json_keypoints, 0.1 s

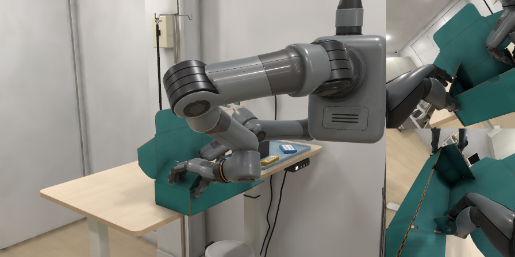R 475 -146 935, 26 -23 -94, 70 71 2, 0, tips 15 39 122, 24 52 124, 6 52 123, -13 51 119. L 461 67 970, 55 -20 -81, -80 14 -58, 54, tips 16 -17 127, 27 -88 127, 6 -88 125, -17 -93 121. Base. Camera 14 1154 1392, 36 -91 -21, -93 -36 -3
{"right": {"points": [444.4, -117.9, 1047.8, 468.0, -152.7, 935.0, 482.1, -138.5, 935.3], "thumb": [15.4, 38.6, 122.2], "index": [23.9, 51.6, 124.4], "middle": [5.6, 51.6, 122.7], "ring": [-13.0, 51.2, 119.3]}, "left": {"points": [395.0, 90.4, 1067.0, 431.6, 71.9, 948.3, 491.0, 61.6, 991.4], "thumb": [16.0, -17.3, 126.9], "index": [27.3, -87.9, 126.5], "middle": [5.6, -87.9, 124.8], "ring": [-16.8, -93.4, 120.8]}, "base": [0.0, 0.0, 0.000]}

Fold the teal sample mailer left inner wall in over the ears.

{"right": {"points": [445.9, -119.1, 1036.4, 466.8, -153.5, 922.9, 480.9, -139.3, 923.0], "thumb": [21.8, 70.9, 105.5], "index": [21.9, 29.8, 112.6], "middle": [5.6, 43.5, 118.8], "ring": [-13.1, 49.5, 118.8]}, "left": {"points": [399.2, 88.9, 1065.2, 442.5, 68.8, 951.7, 487.1, 60.8, 983.7], "thumb": [18.0, -25.3, 124.9], "index": [26.3, -75.9, 125.5], "middle": [5.6, -85.9, 124.8], "ring": [-16.8, -89.4, 120.8]}}
